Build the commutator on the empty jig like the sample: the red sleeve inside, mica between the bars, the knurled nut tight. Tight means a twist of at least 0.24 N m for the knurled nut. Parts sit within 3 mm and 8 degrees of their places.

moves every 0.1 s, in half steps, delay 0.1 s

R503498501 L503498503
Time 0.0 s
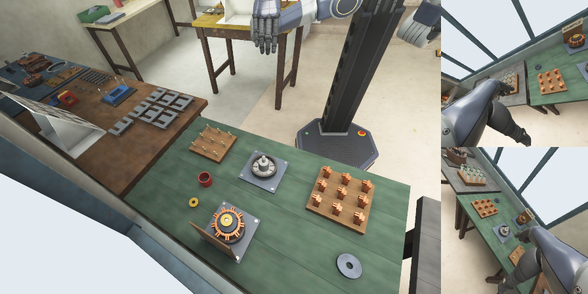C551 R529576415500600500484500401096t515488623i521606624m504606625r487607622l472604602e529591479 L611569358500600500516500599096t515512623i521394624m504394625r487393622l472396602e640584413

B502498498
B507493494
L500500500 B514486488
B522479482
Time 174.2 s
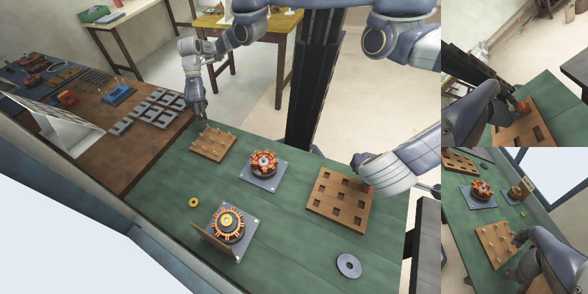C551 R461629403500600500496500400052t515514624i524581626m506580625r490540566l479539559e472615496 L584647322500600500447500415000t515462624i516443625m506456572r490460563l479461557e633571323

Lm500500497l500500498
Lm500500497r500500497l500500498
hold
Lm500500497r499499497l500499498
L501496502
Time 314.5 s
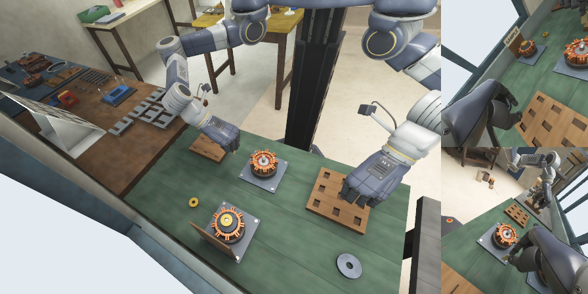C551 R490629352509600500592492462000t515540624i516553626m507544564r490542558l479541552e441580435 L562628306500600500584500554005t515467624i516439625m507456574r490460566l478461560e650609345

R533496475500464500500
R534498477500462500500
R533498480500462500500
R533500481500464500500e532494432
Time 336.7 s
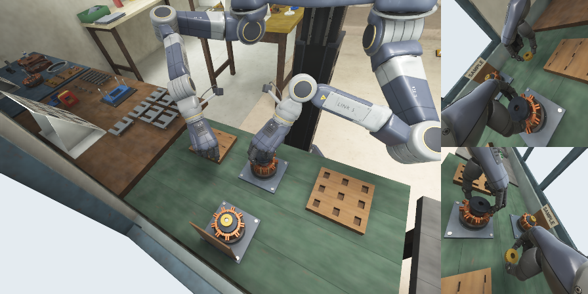C551 R472634351500600500539500408016t515524624i515567625m506545563r490543556l478541552e441560446 L513635347500600500584500554052t516487624i524420625m506419625r490457556l478458551e601609326

L503506501
L503502501
L503500501
hold
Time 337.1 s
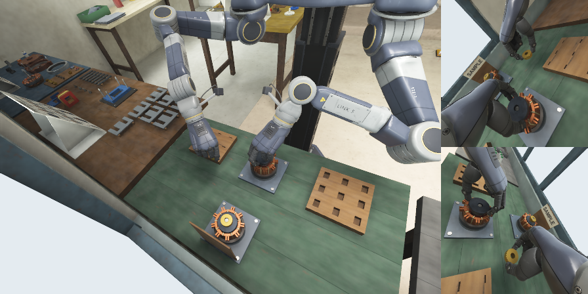C551 R472634351500600500539500408016t515524624i515567625m506545563r490543556l478541552e441560446 L514637347500600500584500554052t515486624i523419625m506419625r490457556l478458551e602610326

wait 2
L501500502
L501504502
L503508501
L503508501
L503506501
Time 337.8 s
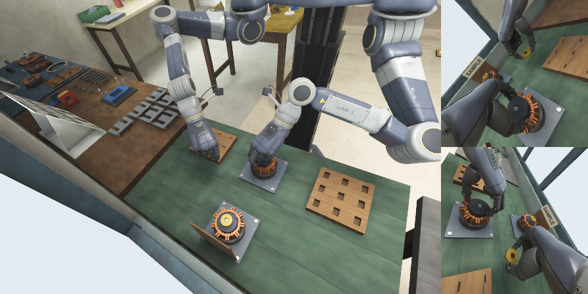C551 R472634351500600500539500408016t515524624i515567625m506545563r490543556l478541552e441560446 L514639347500600500584500554052t515486624i523419625m506419625r490457556l478458551e603611327

hold
hold
hold
L503498501t500496500i500502500m500502500
Lt500501500i500499500m500499500
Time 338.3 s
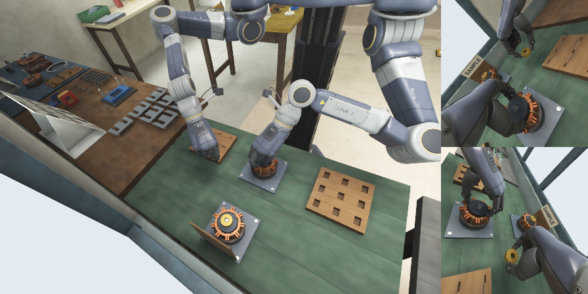C551 R472634351500600500539500408016t515524624i515567625m506545563r490543556l478541552e441560446 L514639347500600500584500554052t515486624i523419625m506419625r490457556l478458551e603612327

Lt500502500i500498500m500498500
Lt500503500i500497500m500497500
L501500502t500506500i500495500m500495500r500501504l500501503
hold
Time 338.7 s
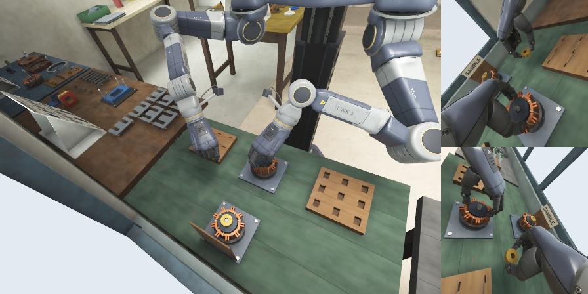C551 R472634351500600500539500408016t515524624i515567625m506545563r490543556l478541552e441560446 L514639347500600500584500554058t515489624i523417625m506417625r490457556l478458551e603612327

Lt500503500r500503504l501503504
Lr500501505l501502503
Lr500501505l501501503
Lr500499503
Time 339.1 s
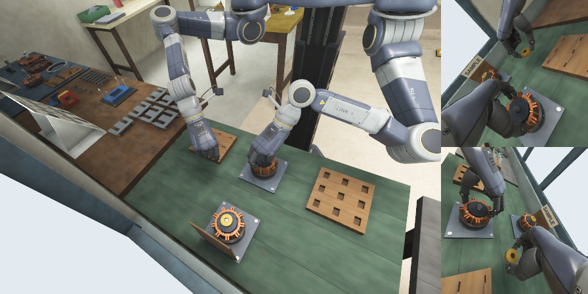C551 R472634351500600500539500408016t515524624i515567625m506545563r490543556l478541552e441560446 L513639347500600500584500554065t515493624i523414625m506414625r490460563l479461556e603612327

Lr500500502l500500502
Lt500499500
Ll500500502
L503488501
L503472501
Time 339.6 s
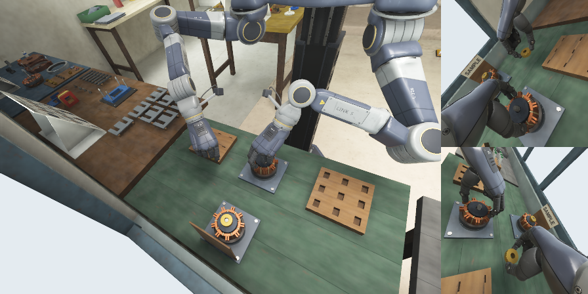C551 R472634351500600500539500408016t515524624i515567625m506545563r490543556l478541552e441560446 L514639347500600500584500554064t515493624i523414625m506414625r490460566l479461559e603612327

L519466488
L542470467e547486493
L558478452
L563490445
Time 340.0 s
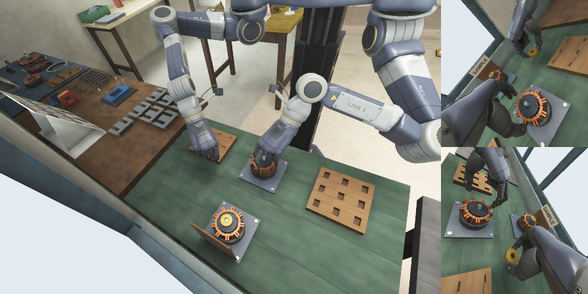C551 R472634351500600500539500408016t515524624i515567625m506545563r490543556l478541552e441560446 L519633342500600500584500554064t515493624i523414625m506414625r490460566l479461560e607609326

R509496501500502500500 L565496444e586502518
R520496500e499504494 L566496446
R534496498500502500500e499508487 L566494446
R549494497500504500500e500504480 L565494444
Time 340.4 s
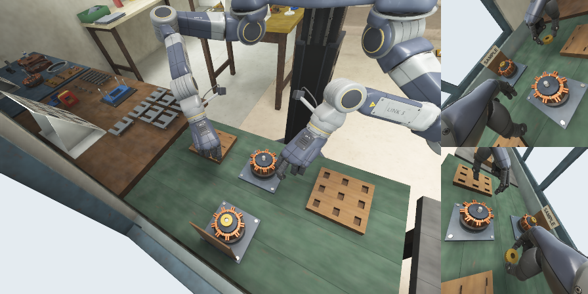C551 R475634351500600500538500408016t515524624i515567625m506545563r490543556l478541552e441560446 L534632330500600500584500554064t515493624i523414625m506414625r490460566l479461560e626609330

R555492496500506500500e501502476 L567496443
R557492495500506500500 L568498445
R557494495500506500500e504492468 L566498446
R555496496500506500500e504506468 L564498447
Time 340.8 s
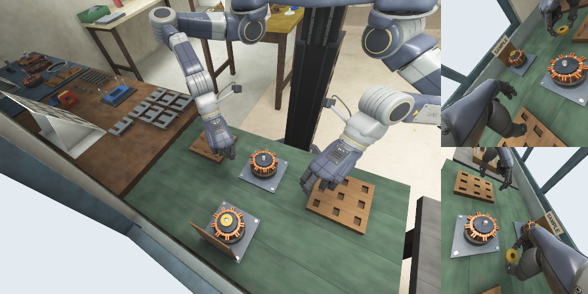C551 R487632350500600500534500406016t515524624i515567625m506545563r490543556l478541552e441560441 L548631317500600500584500554064t515493624i523414625m506414625r490460566l479461560e641610338

R553496497500506500500 L554496453
R552496495500504500500 L542498465
R551496493498504501500 L526498480
R554496494498506501500 L510498493
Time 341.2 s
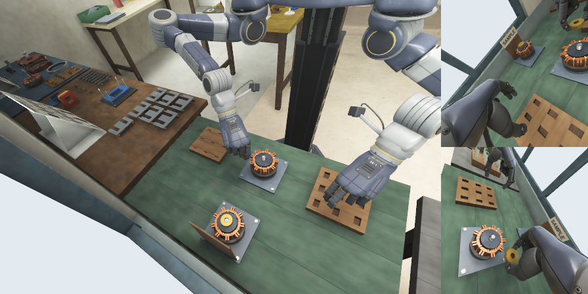C551 R498632348500600500531500405016t515524624i515567625m506545563r490543556l478541552e442559433 L559631307500600500584500554064t515493624i523414625m506414625r490460566l479461560e649610344

R555498496500506500500 L503498501
R555502496
R547506497
R533508501
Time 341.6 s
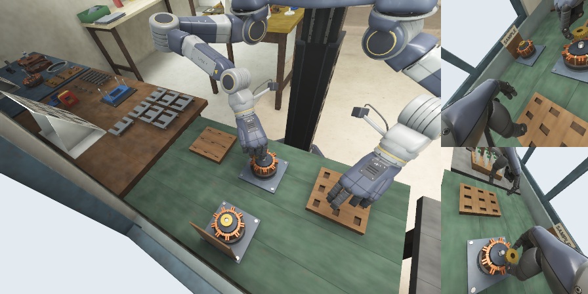C551 R510632347500600500528500404016t515524624i515567625m506545563r490543556l478541552e445559423 L560631307500600500584500554064t515493624i523414625m506414625r490460566l479461560e649610344

R519506503
hold
R501500502
hold
R501498502
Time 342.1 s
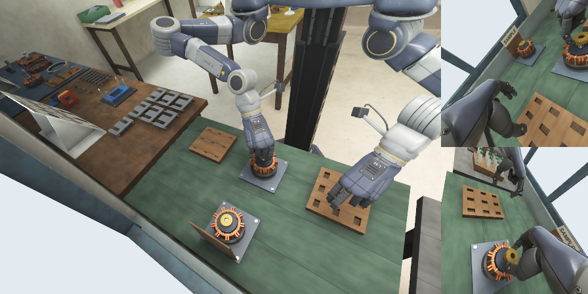C551 R514633347500600500528500404016t515524624i515567625m506545563r490543556l478541552e447561419 L560631307500600500584500554064t515493624i523414625m506414625r490460566l479461560e649610344

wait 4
L499500503
hold
L499498503
hold
hold
R499502503
R497506503
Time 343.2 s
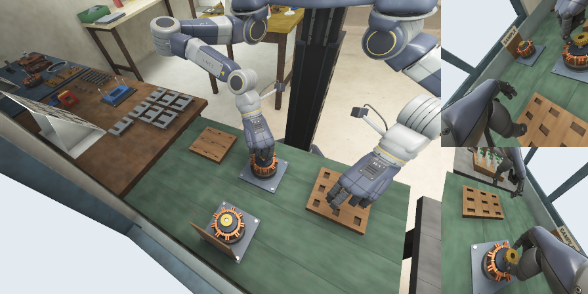C551 R514633347500600500528500404016t515524624i515567625m506545563r490543556l478541552e447560419 L559631307500600500584500554064t515493624i523414625m506414625r490460566l479461560e649610344

hold
hold
hold
R502500504
hold
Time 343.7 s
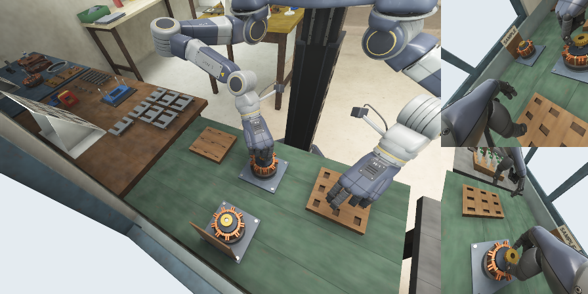C551 R513634347500600500528500404016t515524624i515567625m506545563r490543556l478541552e446561419 L559631307500600500584500554064t515493624i523414625m506414625r490460566l479461560e649610344

R500502504
hold
R501502502
R501502502
